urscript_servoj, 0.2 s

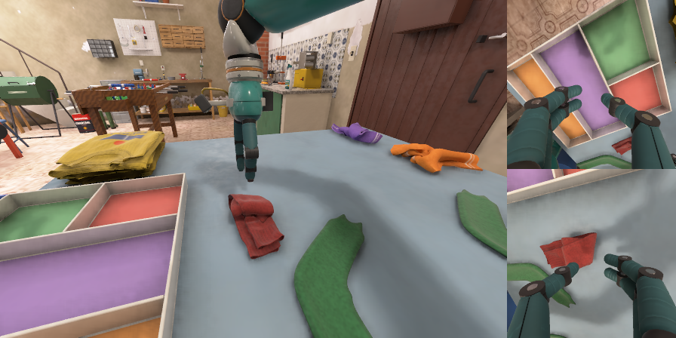R joints 96 39 -89 77 -75 79 -120, 494 -88 81, -15 2 -99, 98 -9 -15, 36, tips 0 -27 146, 12 26 146, -12 26 147. L joints 120 70 -119 113 -72 61 24, 420 241 143, 0 0 -100, 87 -50 0, 27, tips 0 23 146, 12 -22 147, -12 -22 147. Torso joints 481. Base. Head -14 29. Camera 196 -23 244, 85 -22 -48, -25 -97 0
servoj([1.6697, 0.6796, -1.5570, 1.3363, -1.3051, 1.3861, -2.1004]) # right
rq_move(181) # right
set_thumb([0.000, -0.027, 0.146]) # right
set_index([0.012, 0.026, 0.146]) # right
set_middle([-0.012, 0.026, 0.147]) # right
servoj([2.0951, 1.2300, -2.0791, 1.9735, -1.2517, 1.0586, 0.4193]) # left
rq_move(199) # left
set_thumb([0.000, 0.023, 0.146]) # left
set_index([0.012, -0.022, 0.147]) # left
set_middle([-0.012, -0.022, 0.147]) # left
set_torso([0.481])
set_base([0.000, 0.000, 0.0000])
set_head([-0.2513, 0.4983])

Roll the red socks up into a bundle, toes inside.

servoj([1.6518, 0.6630, -1.5592, 1.3102, -1.2935, 1.3905, -2.0911]) # right
set_index([0.012, -0.022, 0.146]) # left
